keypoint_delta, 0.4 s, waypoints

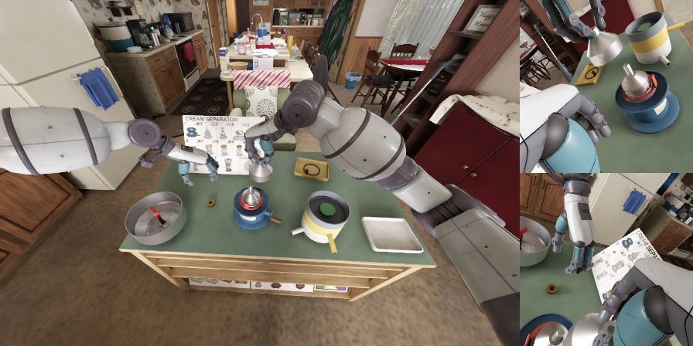R -2 392 458, -1 100 0, -76 -1 65, 19, tips 22 37 153, 29 73 154, 5 80 155. L -228 495 464, 0 100 0, -93 0 -38, 60, tips 21 -18 153, 30 -98 154, 6 -98 155. Base. Head 0 45. Camera 1459, 0 71 71, 100 0 0

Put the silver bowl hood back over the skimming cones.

R466509466489500510511500490t500520494i500490497m501489496 L500500500t500500500i500500500m500499500 B500500500
